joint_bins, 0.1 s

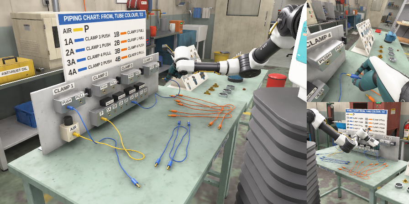R joints 1 50 92 4 -87 128, 404 -638 141, 45 -21 -87, -43 -90 0, 1, tips 17 35 124, 16 57 125, 6 45 63, -10 43 56, -22 42 51. Torso joints 389. Base. Camera 486 638 528, 0 -92 -38, -100 0 1

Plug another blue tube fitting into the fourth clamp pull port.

134 130 122 130 125 128 0 128 128 128 128 128 128 128 128 128 128 128 128 128 128 128 128 128 128 128
